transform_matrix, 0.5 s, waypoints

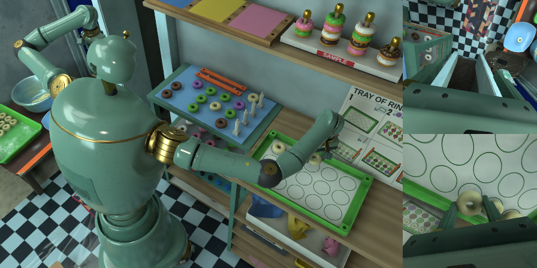R 477 -623 56, 0 0 -100, -68 73 0, 53. L 407 420 169, 0 0 -100, 1 100 0, 110. Base. Camera -355 -700 1105, 51 38 -77, 56 -83 -3
right matrix: -0.731 -0.682 0.001 0.477 -0.682 0.731 0.005 -0.623 -0.004 0.003 -1.000 0.056; gripper: 0.053
left matrix: -1.000 0.007 0.001 0.407 0.007 1.000 -0.003 0.420 -0.001 -0.003 -1.000 0.169; gripper: 0.110
base: 0.000 0.000 0.000

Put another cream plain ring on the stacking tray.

right matrix: -0.731 -0.683 0.001 0.479 -0.683 0.731 0.003 -0.622 -0.003 0.002 -1.000 0.024; gripper: 0.048
